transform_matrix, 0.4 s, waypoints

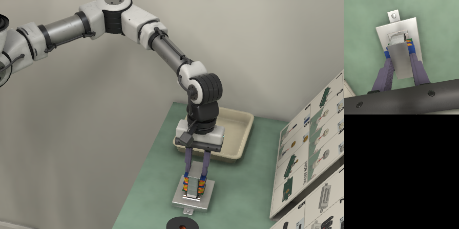R 696 -268 86, 1 -1 -100, -82 58 -1, 31. Camera 149 -1298 921, 36 78 -51, 92 -37 7
matrix: -0.578 -0.816 0.006 0.696 -0.816 0.578 -0.005 -0.268 0.001 -0.008 -1.000 0.086; gripper: 0.031

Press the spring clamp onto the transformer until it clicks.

matrix: -0.578 -0.816 -0.002 0.696 -0.816 0.578 0.001 -0.269 0.000 0.002 -1.000 0.081; gripper: 0.000
